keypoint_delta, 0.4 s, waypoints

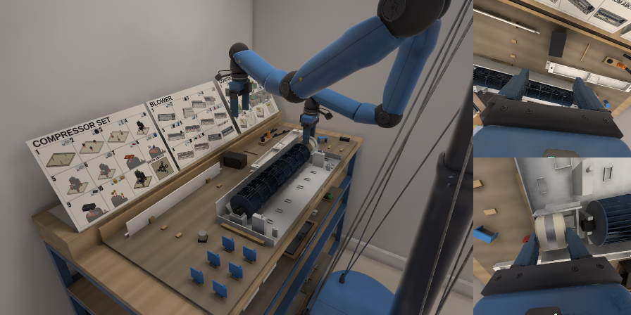R 325 561 1256, 0 100 0, -57 0 -82, 54. L 8 383 1154, 0 100 0, 46 0 89, 88. Base. Camera 666, -1 46 89, 100 2 0

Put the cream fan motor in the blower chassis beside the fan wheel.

R501503500493501492504501509 L500500499 B500500500
